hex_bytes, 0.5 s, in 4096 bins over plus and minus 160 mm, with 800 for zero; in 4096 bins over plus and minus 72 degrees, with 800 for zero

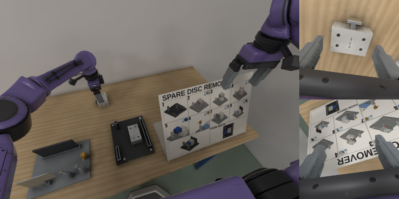R 297 276 309, 0 100 0, -99 0 -14, 94. L -279 510 477, 0 100 -1, -37 1 93, 94. Base. Camera 578, 0 76 65, 100 0 0

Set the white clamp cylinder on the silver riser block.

8008008008008008000007FE808841800800800003800800800
